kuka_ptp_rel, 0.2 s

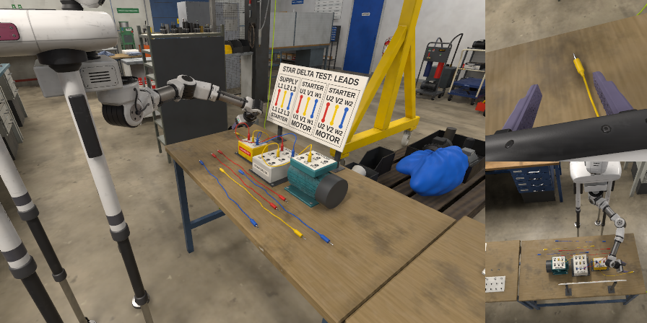R joints -37 94 114 67 -62 -94 57, 867 235 80, 1 74 -67, 100 0 1, 70. Torso joints 681. Base. Camera 96 -963 610, 49 74 -47, 83 -55 -1

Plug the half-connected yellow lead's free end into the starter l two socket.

PTP_REL {A1 0.22, A2 -0.22, A3 0.03, A4 -0.56, A5 0.02, A6 0.00, A7 0.06}
